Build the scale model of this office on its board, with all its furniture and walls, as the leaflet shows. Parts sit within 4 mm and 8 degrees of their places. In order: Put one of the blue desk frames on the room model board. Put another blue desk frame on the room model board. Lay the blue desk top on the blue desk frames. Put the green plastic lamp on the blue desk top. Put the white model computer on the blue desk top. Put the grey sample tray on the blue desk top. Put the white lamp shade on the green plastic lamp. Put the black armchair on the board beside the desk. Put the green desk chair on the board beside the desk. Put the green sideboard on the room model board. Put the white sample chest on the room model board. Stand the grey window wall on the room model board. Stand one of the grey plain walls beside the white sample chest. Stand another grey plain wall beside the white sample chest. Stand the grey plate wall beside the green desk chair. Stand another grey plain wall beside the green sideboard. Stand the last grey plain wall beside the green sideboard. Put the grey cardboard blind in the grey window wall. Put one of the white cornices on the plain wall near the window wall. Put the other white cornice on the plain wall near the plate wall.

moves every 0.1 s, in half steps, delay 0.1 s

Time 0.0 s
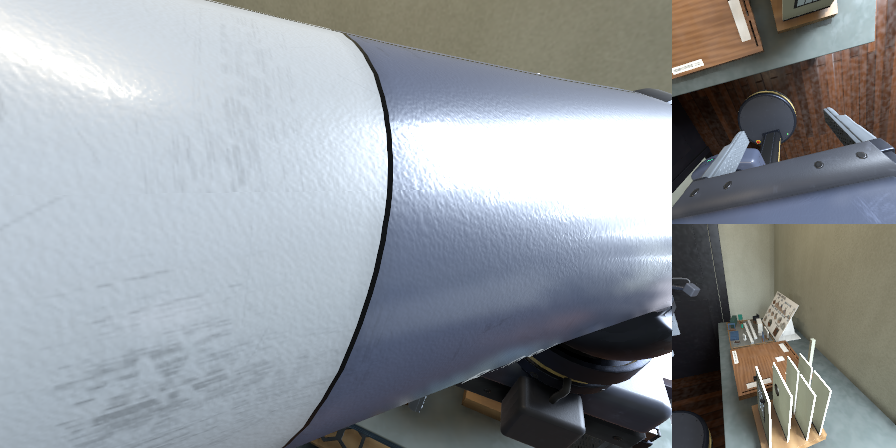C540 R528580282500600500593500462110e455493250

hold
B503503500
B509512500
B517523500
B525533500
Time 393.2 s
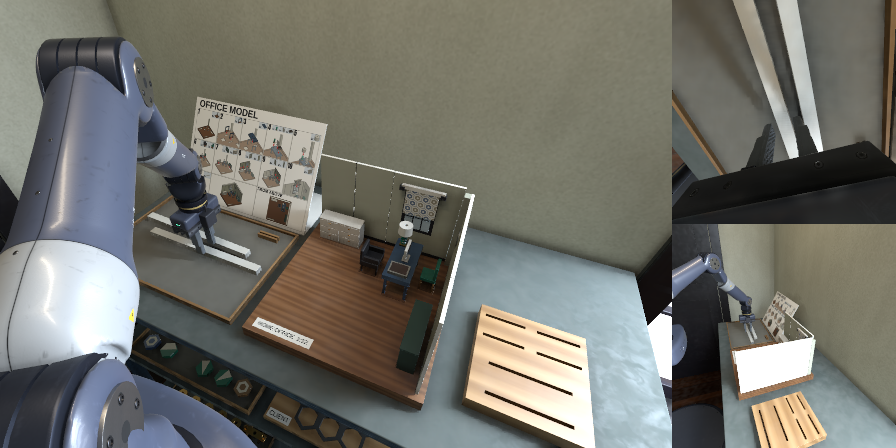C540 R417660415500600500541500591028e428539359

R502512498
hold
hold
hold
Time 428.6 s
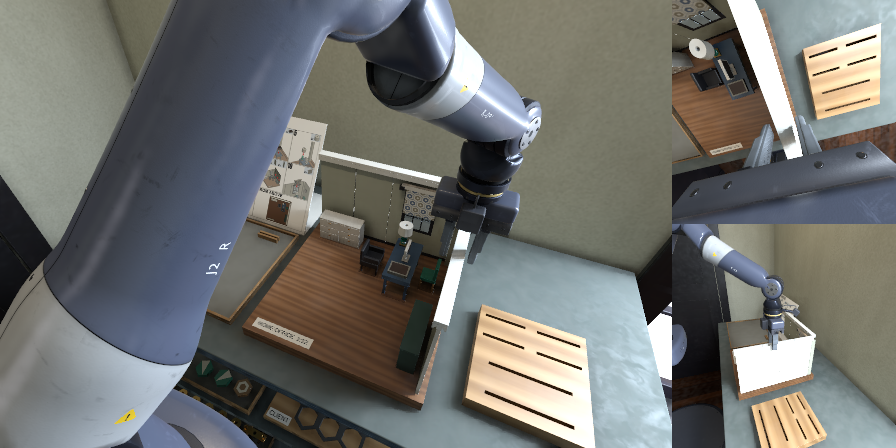C540 R548603357499600500591501459036e493499312

R474448494506502496540
R450456492513506493540
R430472491519510489540
R423476490523510488540
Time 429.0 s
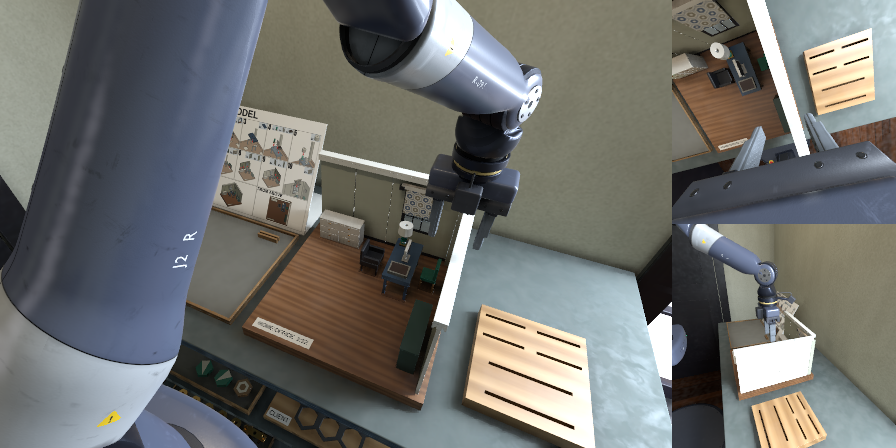C540 R540594356504600507590500456067e481489304

R422476492523510488538
R423476490521510488500
R423478488521508490500
R429478487521508490500
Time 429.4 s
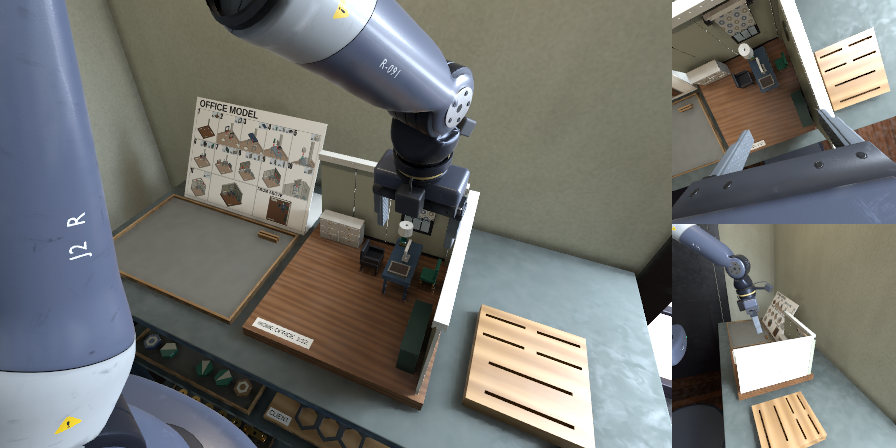C540 R521589355516595525586499448108e465480293

R439478489519508491500
R448482494515506493500
R462488497510504495500
R480494499
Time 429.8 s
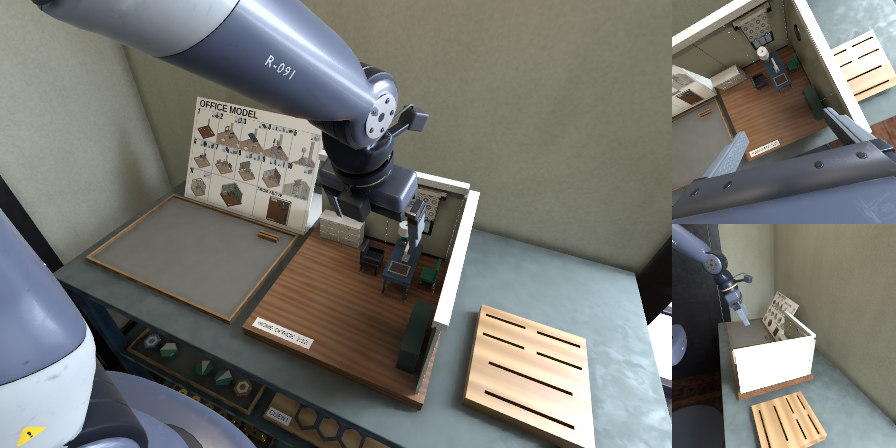C540 R510585353523591534583500444110e454477283

R494498500
hold
hold
hold
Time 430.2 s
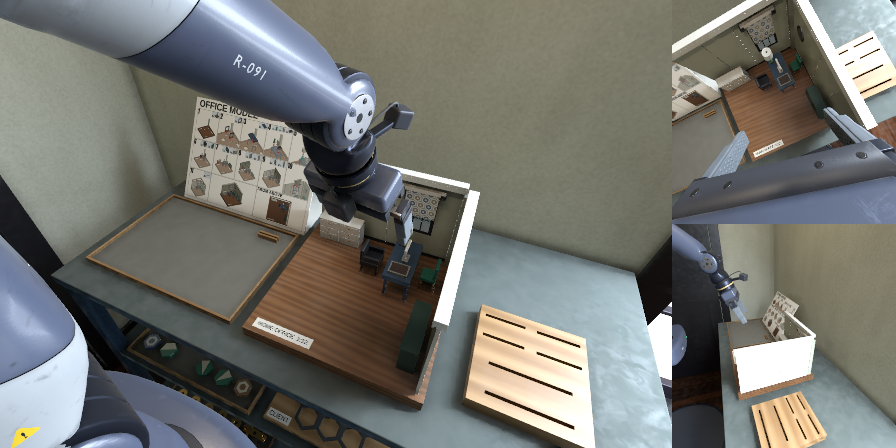C540 R509585353524591535583500444110e454477283

hold
hold
R502500500
hold
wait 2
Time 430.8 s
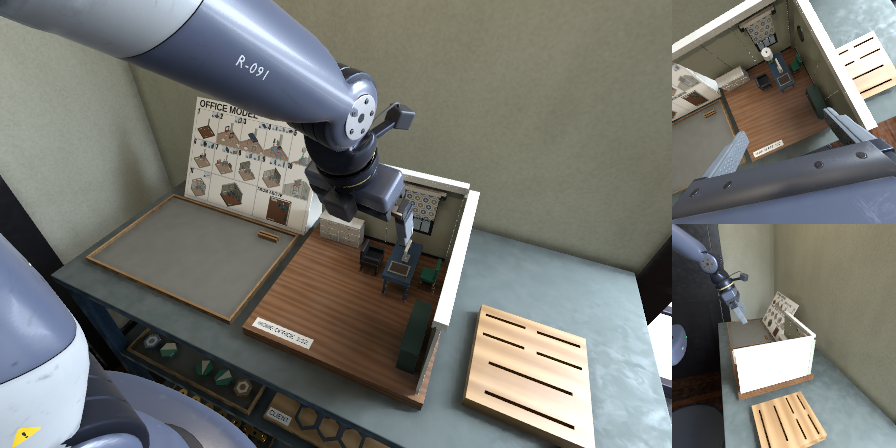C540 R509585353524591535583500444110e454477283

hold
hold
hold
hold
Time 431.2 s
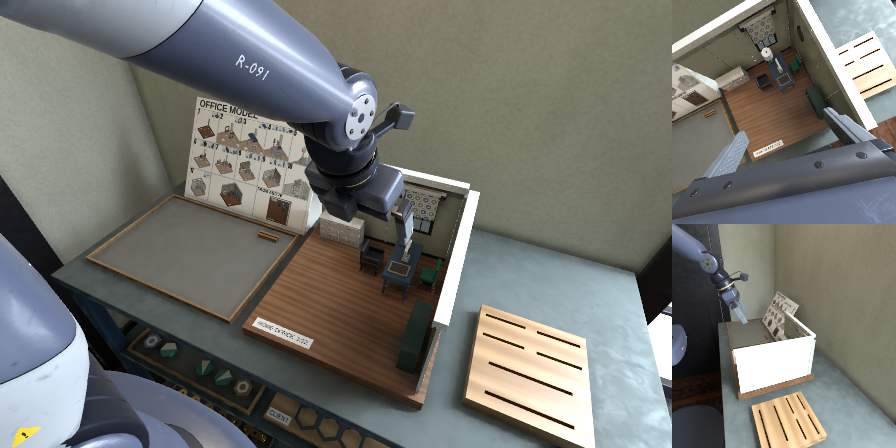C540 R509585353524591535583500444110e454477283

hold
hold
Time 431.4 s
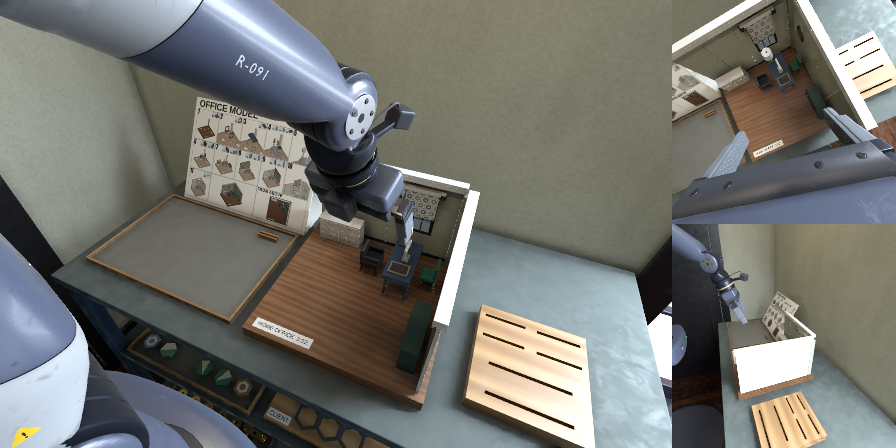C540 R509585353524591535583500444110e454477283

hold
hold
hold
hold
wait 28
done
